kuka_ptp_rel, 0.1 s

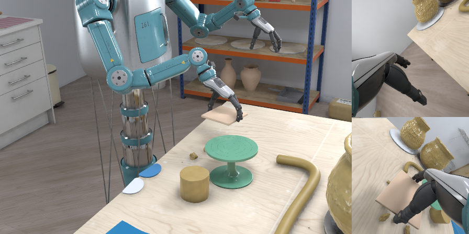R joints 30 18 -36 97 4 -83 48, 516 -167 983, 0 0 -100, 98 -20 0, 96, tips 15 -15 121, 22 114 120, 4 114 120. L joints 19 36 0 112 34 -88 13, 475 357 1080, 0 0 -100, -100 0 0, 96, tips 15 12 123, 21 -106 124, 4 -106 125. Torso joints 463. Camera 1134 -1548 1664, -46 78 -41, 87 49 -4

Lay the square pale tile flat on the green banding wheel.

R: PTP_REL {A1 1.22, A2 1.65, A3 1.50, A4 -2.49, A5 2.91, A6 2.35, A7 -2.90}
